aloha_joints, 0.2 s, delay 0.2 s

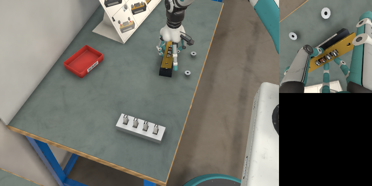R joints 46 62 79 0 39 -54, 491 -441 918, 0 0 -100, 99 14 0, 48, tips 0 -23 146, 112 -37 130, 19 32 151, -19 31 151, -110 -36 132. Torso joints 863. Base. Camera 305 443 1783, 21 -57 -80, -94 -35 0
[0.798, 1.081, 1.384, 0.003, 0.674, -0.939, 0.31, 0.000, -0.023, 0.146, 0.112, -0.037, 0.130, 0.019, 0.032, 0.151, -0.019, 0.031, 0.151, -0.110, -0.036, 0.132, 0.863, 0.000, 0.000, 0.000]

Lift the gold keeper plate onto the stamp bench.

[0.799, 1.056, 1.397, 0.004, 0.685, -0.940, 0.21, 0.000, -0.005, 0.137, 0.113, -0.037, 0.129, 0.017, 0.020, 0.148, -0.015, 0.019, 0.148, -0.113, -0.037, 0.129, 0.863, 0.000, 0.000, 0.000]
